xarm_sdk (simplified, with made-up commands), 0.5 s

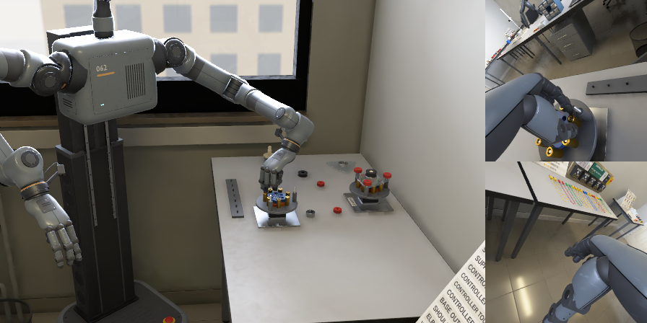R 443 -405 158, 0 0 -100, 100 0 0, 96, tips 17 -13 122, 29 106 123, 6 107 125, -18 107 121. L 488 304 94, 1 -3 -100, 2 100 -3, 8, tips 17 -29 124, 25 -64 125, 6 -43 74, -13 -40 66. Base. Camera 1541 -894 883, -64 65 -40, 71 71 1
right.set_servo_cartesian([442.6, -405.5, 157.7, -180.0, 0.0, 90.0])
right.set_gripper_position(850)
right.move_thumb(16.8, -12.7, 121.9)
right.move_index(29.1, 106.0, 123.5)
right.move_middle(5.6, 107.0, 124.6)
right.move_ring(-18.0, 106.8, 121.1)
left.set_servo_cartesian([488.1, 304.4, 93.9, -178.4, 0.3, 178.9])
left.set_gripper_position(70)
left.move_thumb(16.8, -29.2, 123.8)
left.move_index(25.0, -63.9, 125.2)
left.move_middle(5.6, -43.4, 74.4)
left.move_ring(-13.1, -40.4, 66.3)
base.move(0.0, 0.0, 0.0)

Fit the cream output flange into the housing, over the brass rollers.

right.move_index(29.1, 105.9, 123.5)
left.set_servo_cartesian([482.3, 339.3, 141.6, -178.1, -0.1, 193.1])
left.set_gripper_position(105)
left.move_thumb(16.8, -26.7, 123.8)
left.move_index(25.0, -65.8, 125.2)
left.move_middle(5.6, -43.4, 74.5)
left.move_ring(-13.1, -40.4, 66.6)
base.move(0.0, 0.1, 0.0)
